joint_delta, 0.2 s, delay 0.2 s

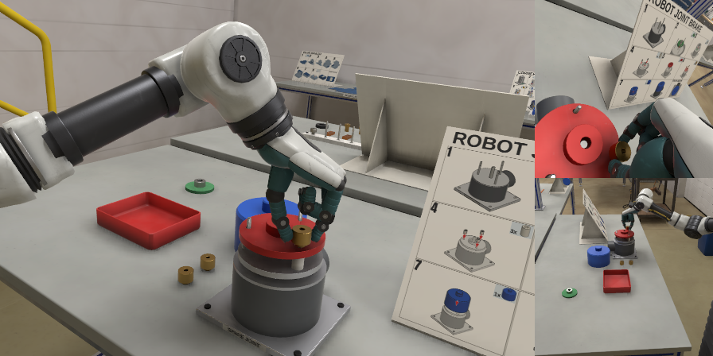R joints 38 52 71 29 -80 23, 497 -662 153, -1 0 -100, 75 -66 -1, 10, tips 16 30 124, 15 66 125, 7 44 65, -10 41 58, -22 41 53. Torso joints 335. Base. Camera 79 -900 387, 77 54 -33, 60 -80 8

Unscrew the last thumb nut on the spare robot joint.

R565541393755517065490t501510497i502487496m500501498r500501498l500501499 B500500500
